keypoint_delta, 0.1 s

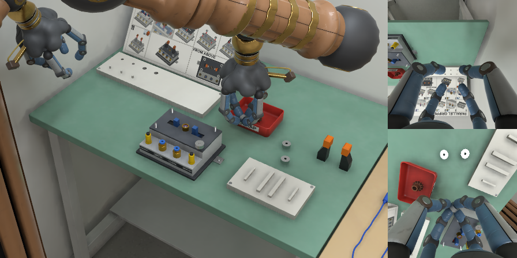R 129 993 1185, 0 100 0, -83 0 -55, 18, tips 0 -19 177, 19 0 177, 0 19 177, -11 -1 173. L -332 880 1279, 26 88 39, -94 33 -12, 50, tips 0 35 179, 35 0 179, 0 -35 179, -34 0 179. Base. Camera 1102, 0 66 75, 100 0 0

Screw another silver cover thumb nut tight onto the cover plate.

R533503487487500492512500508t500511494i487500492m503488494r502500499 L500500500504499500496502499t500500499i500500500m500500500r500500500 B500500500
